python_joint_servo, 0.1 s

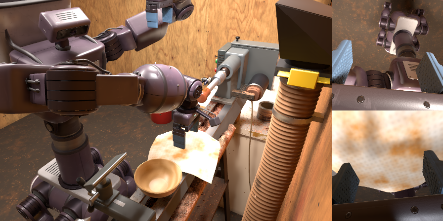R joints 114 36 -96 93 -75 71 -104, 604 29 113, 0 -1 -100, 0 -100 1, 94. L joints 109 80 -41 122 -47 115 -98, 403 222 428, 0 0 -100, 0 -100 0, 94. Torso joints 205. Camera 878 -587 605, -43 75 -51, 87 48 -2
right.servo_j([1.984, 0.634, -1.675, 1.626, -1.315, 1.246, -1.812])
right.gripper.move(0.094)
left.servo_j([1.897, 1.391, -0.711, 2.133, -0.816, 2.008, -1.703])
left.gripper.move(0.094)
torso.move(0.205)

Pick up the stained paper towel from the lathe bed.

left.servo_j([1.896, 1.391, -0.711, 2.133, -0.817, 2.008, -1.704])
